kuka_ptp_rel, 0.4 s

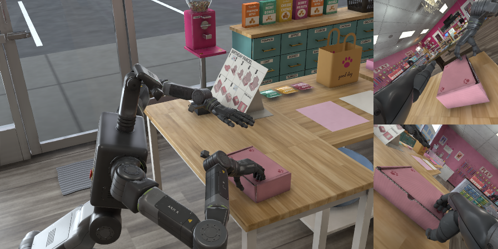R joints 86 50 -67 131 42 -68 54, 515 -89 840, 28 15 -95, 84 44 32, 57, tips 15 11 124, 21 83 125, 4 82 125, -12 83 122, -28 85 109. L joints 123 74 -105 119 112 -25 -19, 525 182 898, 31 -38 -87, -54 69 -49, 28, tips 56 -104 74, 26 -141 100, 4 -153 102, -18 -145 97, -40 -123 85. Torso joints 125. Base. Camera 152 -1347 1738, 10 89 -45, 99 -14 -5

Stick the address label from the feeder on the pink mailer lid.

R: PTP_REL {A1 0.16, A2 -0.02, A3 -0.11, A4 -0.12, A5 0.09, A6 0.08, A7 -0.01}
R: GRIP(58.2)
L: PTP_REL {A1 -1.04, A2 15.69, A3 3.21, A4 4.50, A5 0.40, A6 -0.05, A7 -3.22}
L: GRIP(28.9)
